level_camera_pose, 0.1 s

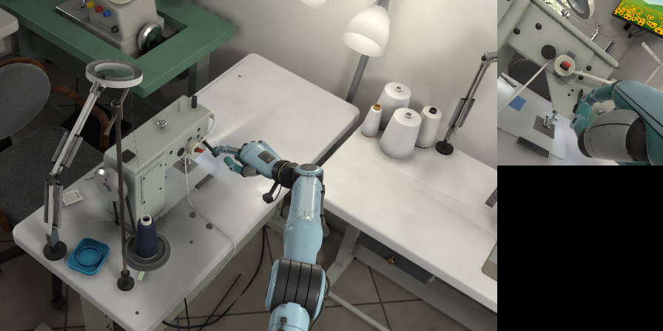R 110 1300 1223, -39 85 37, -61 -53 58, 0, tips 39 93 113, 34 132 144, 6 48 76, -12 44 70, -26 44 65. Camera 2154, 8 72 69, 99 -11 0
R528825556461585537439447558000t500500500i500500500m500500500r500500500l500500500

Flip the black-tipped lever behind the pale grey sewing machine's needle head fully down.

R527830557462585537438447558000t499501500i500499500l500500501
